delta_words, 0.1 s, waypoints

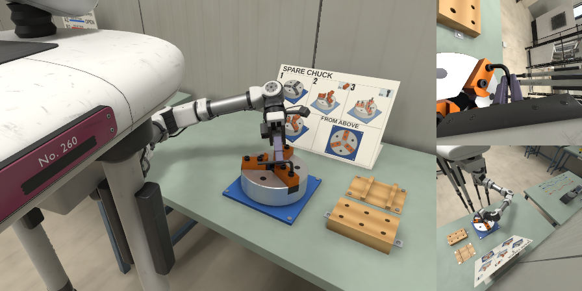R 146 458 668, -3 50 -87, -18 -86 -48, 7. Base. Camera 1463, -2 52 85, 100 4 0

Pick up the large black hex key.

R down 5 tipaway 0 close 7 B500500500
